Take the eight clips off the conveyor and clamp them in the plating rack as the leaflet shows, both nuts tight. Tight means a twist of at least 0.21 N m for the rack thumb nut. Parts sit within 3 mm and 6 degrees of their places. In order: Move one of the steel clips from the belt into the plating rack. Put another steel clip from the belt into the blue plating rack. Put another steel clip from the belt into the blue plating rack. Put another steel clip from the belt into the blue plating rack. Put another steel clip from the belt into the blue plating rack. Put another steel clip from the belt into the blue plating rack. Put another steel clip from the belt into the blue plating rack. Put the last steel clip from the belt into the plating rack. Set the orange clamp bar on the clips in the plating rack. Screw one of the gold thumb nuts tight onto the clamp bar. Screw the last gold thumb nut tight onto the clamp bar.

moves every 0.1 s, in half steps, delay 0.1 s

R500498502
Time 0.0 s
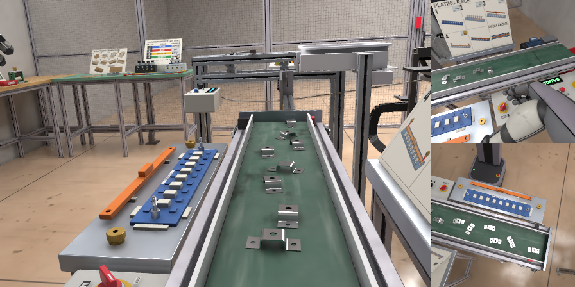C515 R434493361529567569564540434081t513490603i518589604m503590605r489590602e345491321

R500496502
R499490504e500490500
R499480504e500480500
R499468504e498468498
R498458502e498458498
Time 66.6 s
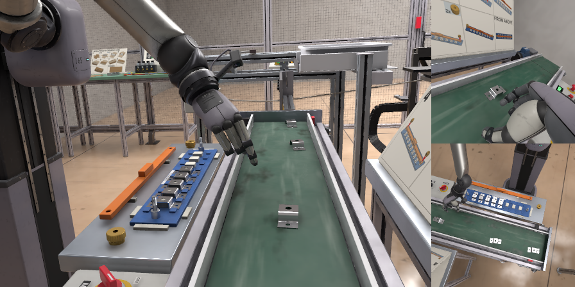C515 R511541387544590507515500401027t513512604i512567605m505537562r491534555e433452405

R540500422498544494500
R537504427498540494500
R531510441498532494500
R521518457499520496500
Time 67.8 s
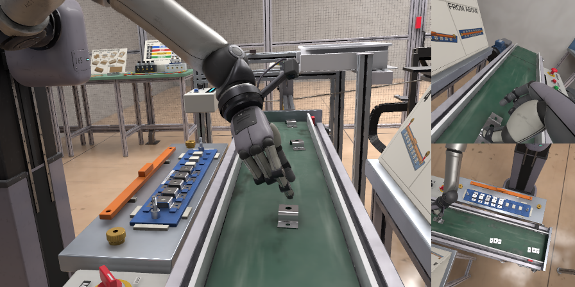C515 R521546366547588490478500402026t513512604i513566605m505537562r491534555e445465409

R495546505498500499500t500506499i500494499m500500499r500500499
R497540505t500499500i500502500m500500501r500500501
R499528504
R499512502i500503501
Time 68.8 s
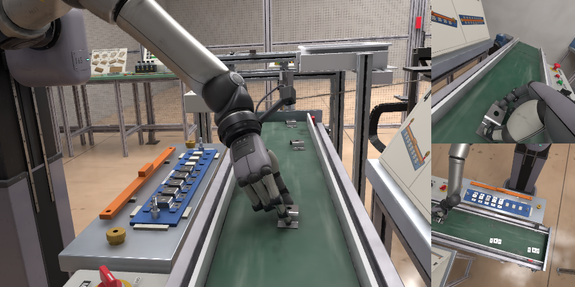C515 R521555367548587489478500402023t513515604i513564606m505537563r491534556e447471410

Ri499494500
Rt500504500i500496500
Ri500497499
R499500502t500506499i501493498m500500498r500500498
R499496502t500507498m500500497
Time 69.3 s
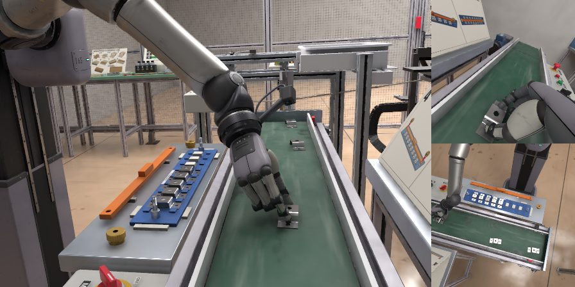C515 R521554367548587489478500402017t513519605i513559606m505537563r491534556e447471410

R499478502t500505499i501495499r500500497
R497456505500498500500t499505499m500500497
R491436519500486500500t500505499i500495499m500500497r500500498
R482430538500472500500r500500498
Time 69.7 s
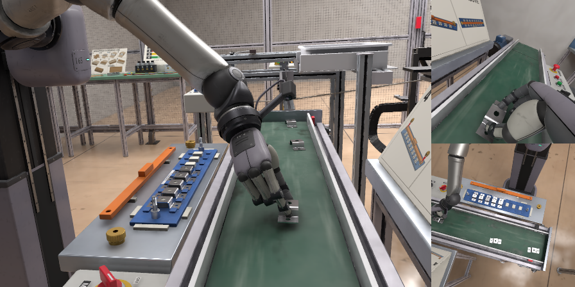C515 R521552367548587489479500402016t513519604i513558605m506537560r491534553e446469410

R472448562500462500500t501506499i500494499m500500497r500500498
R463472581500456500500t501507499i501493499r500500498
R460492593500456500500t501509498i501492498m500500497r500500498
R459498597500456500500t501510498i501490498r500501498
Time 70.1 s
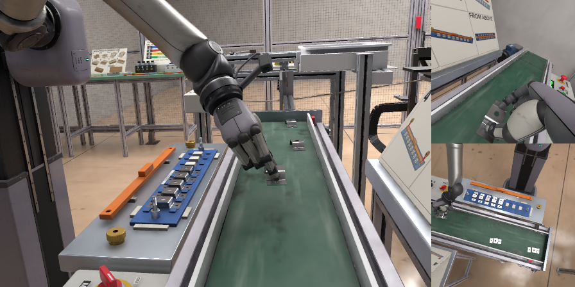C515 R517542377549587499499499400015t513519604i512558605m506537556r491534550e438456407

R459498597501456502500t501511498i501489498r500501498e454482476
R458498595501456502500t501512497i502488497m500501498e454488476
R460498594500456500500r500501499
R460502594502456499500r500501499
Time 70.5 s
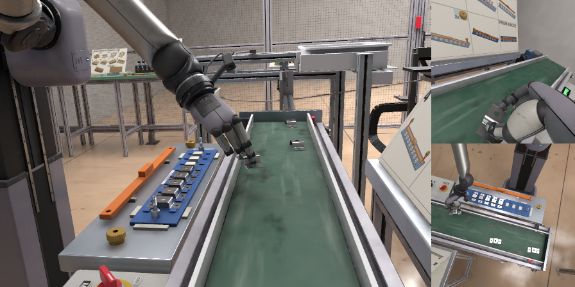C515 R509542394547588512526499404015t513520604i512558605m506537554r491535548e430452403

R461506596502456499500
R461510596500456500500
R460514594500456500500t501509498i501493498
R462516594500456500500t500505499i500496499m500500501
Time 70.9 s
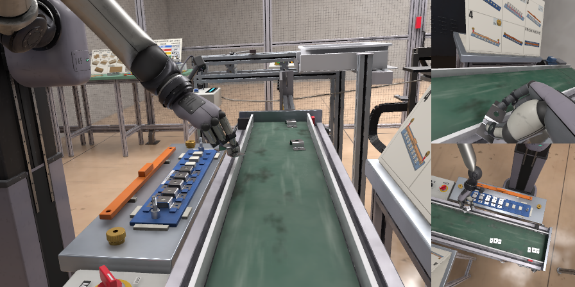C515 R502543412542587525552499414015t513520604i513557605m506538553r491536547e424452400

R462518594502456499500t501506499i501494499
R462518594501456502500t501505499i501495499m500500502r500500501
R462520594501456502500
R462520594500456500500r500499502e506524490
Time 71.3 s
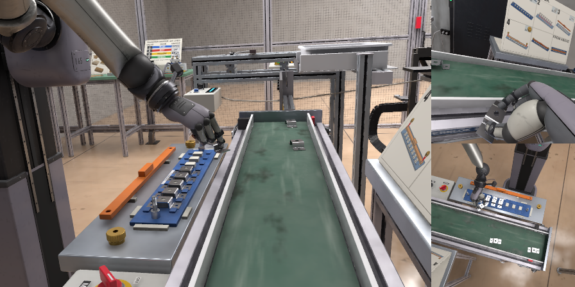C515 R495546429534587535573499432016t513520604i513558605m506538554r491536547e423454398

R462520594502456499500m500499501
R462518594502456499500
R462518594500456500500t500506499i500493499
R464522591500456500500t500505499i500495499
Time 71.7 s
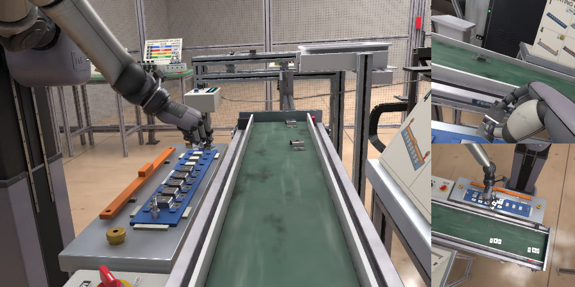C515 R488550446523587543589500454016t513520604i513558605m506537555r491535549e425458397

R468536584500458500500
R474550570500462500500i501494499
R482554545500476500500t500507499i501493499r500500499
R490546522502488499500t500509498i501491498m500501499r500501499
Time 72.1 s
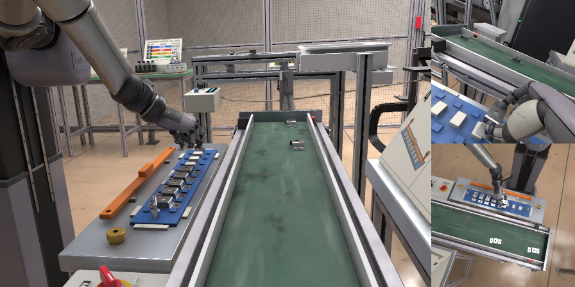C515 R481556461511588547598500479015t513519604i513558605m506537555r491535549e432464399

R496528507t501507499i501493498m500501498r500501498
Rt501505499i501495499m500500499r500501499
R501502502r500500501
Ri500495499m500500501
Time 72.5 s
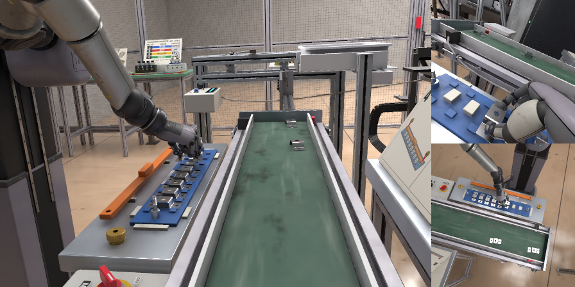C515 R480563463508587548599499484016t513519604i513558605m506538554r491536548e435470399

Rt500505499m500500501
hold
R500506500
R502514499
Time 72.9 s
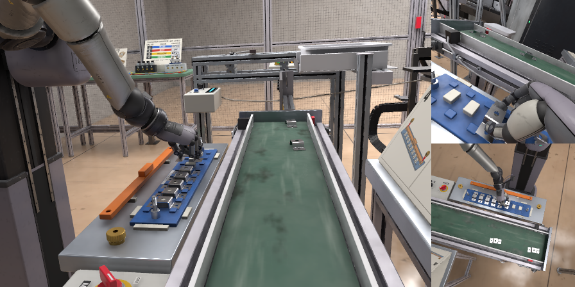C515 R480563464508587548599499484016t513519604i512558605m506537555r491536549e435470399

R502516501
R501514502
R501512502
R500508500
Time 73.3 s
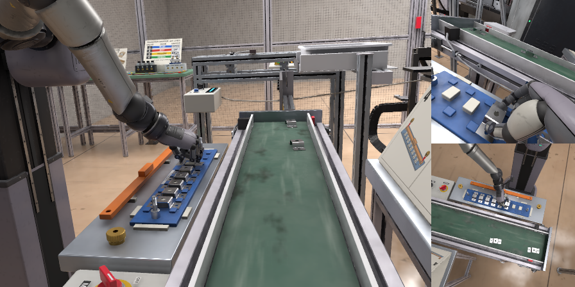C515 R480566463508587548599500484016t513519604i512558605m506537555r491536549e436472400

R499508502
R499506502
hold
R500502500t500506499i501494499
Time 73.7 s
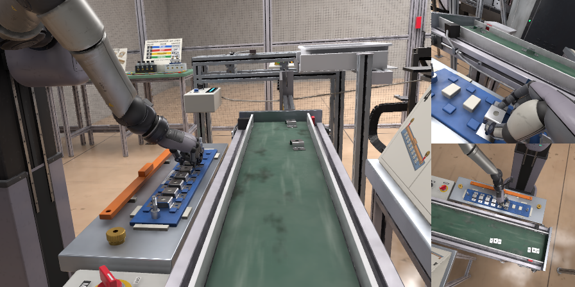C515 R480567463508587548599499484016t513519604i512558605m506537555r491536549e436474400

Ri501495499
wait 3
Rt500504499i501496499
Rt500501500i500499500
Rt500499500i500501500
Rt500498500i500502500
Rt500497500i500504500
Rt500496500i500505500
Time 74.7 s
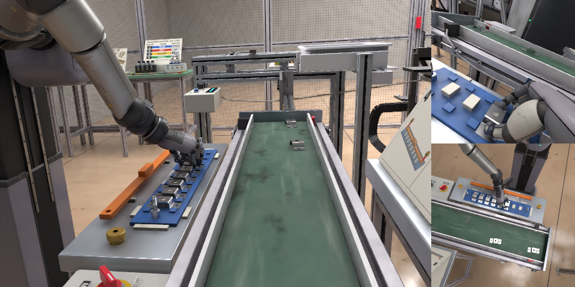C515 R480567463508587548599499484018t514518604i513560605m506537555r491536549e436474400

Rt499493500i500508500m500499503r500499503
Rt499493500i500507500m500500505r500499504
Rt499493500i500506500m500500505r500499504
Rt499495500i500501500m500500504r500499504
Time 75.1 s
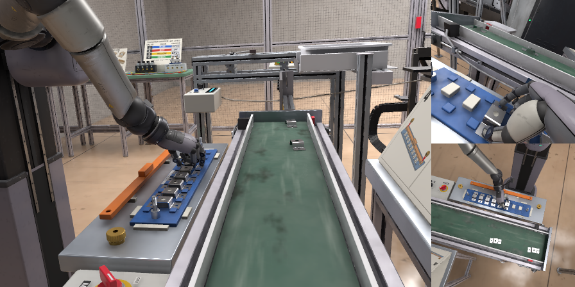C515 R480567463508587548599499484028t513512604i513567605m506537558r491535552e436474400

Ri500499500m500500503
Rt499498500
R499496502t499500500
R499486502t500503500i500499500
R501470502t500504500
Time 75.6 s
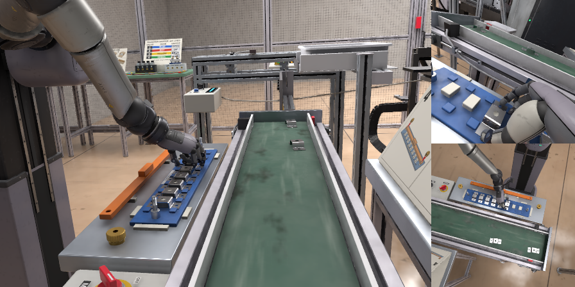C515 R480567463508587548599500484032t513508604i513567605m506537562r491534555e436474400

R503446503500508500500
R507422502500520500500
R521410500498530501500e490426515
R537408498498538501500
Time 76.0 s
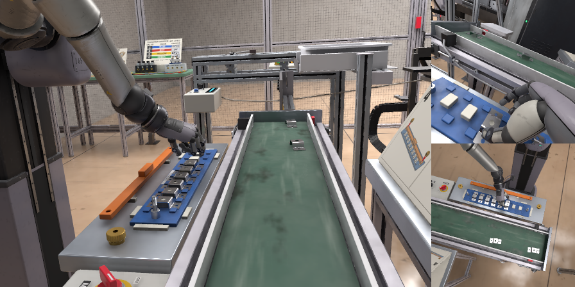C515 R481559463511587548598499479028t513511604i513567605m506537562r491534555e435467400

R559420496499542502500
R571432494501544502500
R567450495500536500500
R553462497500528500500
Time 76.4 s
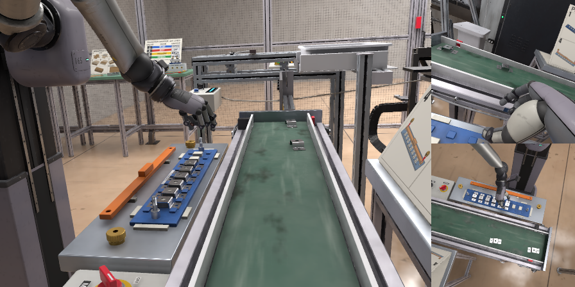C515 R491544462521587543590500456028t513512604i513567605m506537562r491534555e436454407

R531478499
hold
hold
hold
